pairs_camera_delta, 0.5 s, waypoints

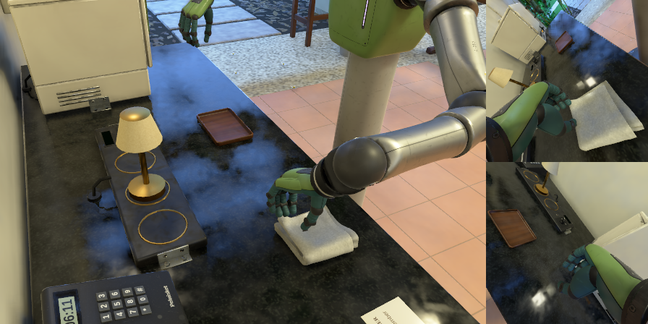R -129 -373 1244, -1 81 59, -64 45 -62, 31, tips 15 24 124, 21 69 125, 4 70 125, -12 69 121, -28 72 109. L 104 103 765, -12 82 56, 50 54 -68, 31, tips 15 -24 124, 21 -70 125, 4 -70 125, -12 -70 122, -28 -72 109. Camera 600, 1 -81 -59

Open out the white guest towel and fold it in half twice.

R: grip=+1 thumb thumb_x=+0 thumb_y=+0 thumb_z=+0 index index_x=+0 index_y=+0 index_z=+0 middle middle_x=+0 middle_y=+0 middle_z=+0 little little_x=+0 little_y=+0 little_z=+0 | L: position x=-11 y=+12 z=+15 rotation rx=-0.2 ry=-0.7 rz=+0.4 grip=-1 thumb thumb_x=+0 thumb_y=+1 thumb_z=+0 index index_x=+0 index_y=+0 index_z=+0 middle middle_x=+0 middle_y=-1 middle_z=+0 ring ring_x=+0 ring_y=+0 ring_z=+0 little little_x=+0 little_y=+0 little_z=+0
